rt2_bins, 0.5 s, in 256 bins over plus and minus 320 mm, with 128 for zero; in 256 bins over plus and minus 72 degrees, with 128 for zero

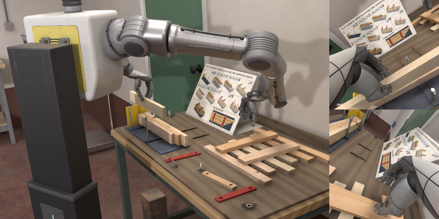R 578 -409 136, 4 12 -99, 61 78 12, 54, tips 13 16 134, 25 86 135, 7 86 135, -11 86 131. L 512 77 206, -5 -9 -99, -87 49 0, 12, tips 16 -35 134, 25 -63 135, 6 -63 135, -11 -62 131. Base. Camera -905 -997 716, 79 54 -31, 54 -84 -8

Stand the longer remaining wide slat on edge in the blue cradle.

0 132 121 115 124 137 139 123 128 128 128 128 128 128 128 128 128 128 128 128 128 128 128 128 128 128 255 128 127 127 128 129 128 128 128 128 128 127 128 128 128 128
